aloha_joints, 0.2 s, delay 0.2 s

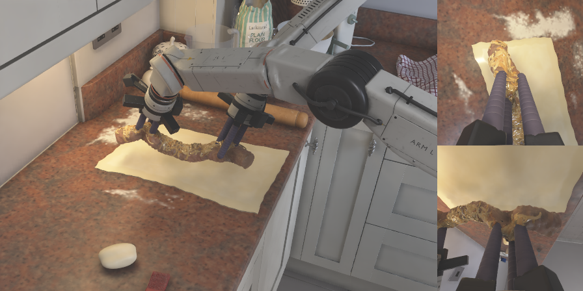R joints 132 7 30 94 -22 -28 95, 691 2 102, 29 33 -90, -73 -53 -43, 23. L joints 109 -12 9 37 16 -51 27, 896 0 102, 42 -22 -88, -1 -97 24, 23. Torso joints 779. Camera 366 937 807, 28 -77 -57, -93 -37 5
[1.898, -0.213, 0.164, 0.644, 0.283, -0.889, 0.480, 0.20, 2.305, 0.129, 0.529, 1.637, -0.382, -0.487, 1.667, 0.20, 0.779]

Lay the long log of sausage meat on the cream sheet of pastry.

[1.804, -0.309, 0.125, 0.569, 0.259, -0.841, 0.563, 0.16, 2.272, 0.222, 0.454, 1.720, -0.442, -0.385, 1.553, 0.16, 0.779]
